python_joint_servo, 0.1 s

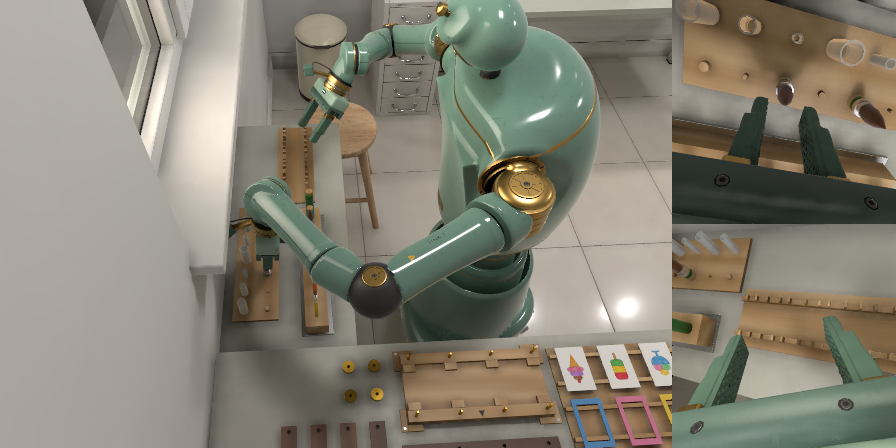R joints 43 54 -32 141 77 -95 -106, 480 -184 876, 57 34 -75, 34 -92 -16, 66. L joints 101 33 -93 90 -128 99 28, 589 162 827, 10 0 -99, 0 -100 0, 29. Torso joints 202. Base. Camera 483 788 1809, -4 -58 -81, -100 7 0
right.servo_j([0.758, 0.940, -0.554, 2.465, 1.348, -1.667, -1.841])
right.gripper.move(0.066)
left.servo_j([1.766, 0.578, -1.622, 1.575, -2.241, 1.720, 0.486])
left.gripper.move(0.029)
torso.move(0.202)
base.move(0.000, 0.000, 0.000)

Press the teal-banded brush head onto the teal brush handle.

left.servo_j([1.707, 0.562, -1.629, 1.538, -2.263, 1.665, 0.498])
